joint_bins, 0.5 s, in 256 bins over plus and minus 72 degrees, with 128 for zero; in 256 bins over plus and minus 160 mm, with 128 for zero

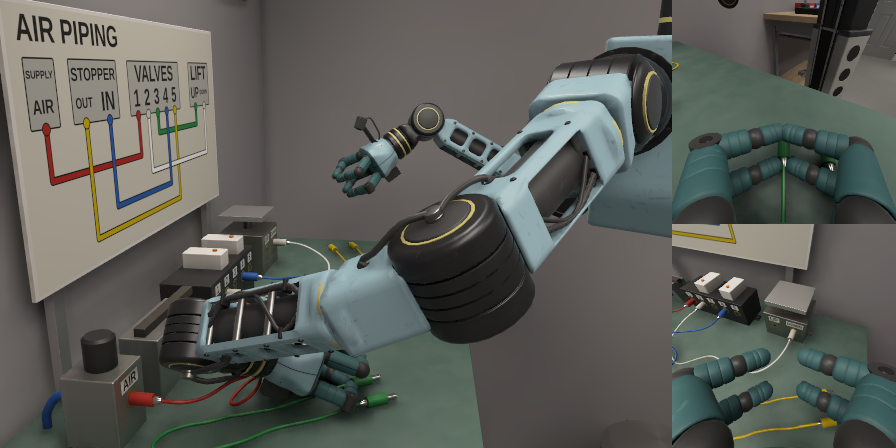R joints 42 10 -28 86 49 -67 68, 624 13 153, 48 66 -57, 81 -59 0, 22, tips 19 -19 109, 19 19 109, -19 19 109, -19 -19 109. L joints -7 67 -12 78 125 -106 -33, 281 364 19, -36 -84 -41, -92 39 0, 0, tips 19 4 110, 19 -6 110, -19 -10 110, -19 10 110. Torso joints 706. Base. Camera -128 888 380, 63 -73 -25, -76 -65 0

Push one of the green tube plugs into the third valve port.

128 128 128 128 128 128 128 49 128 128 128 128 128 128 128 128 128 128 128 128 127 129 129 129 129 128 128 32 128 145 134 128 110 137 128 112 137 128 144 137 128 128 128 128
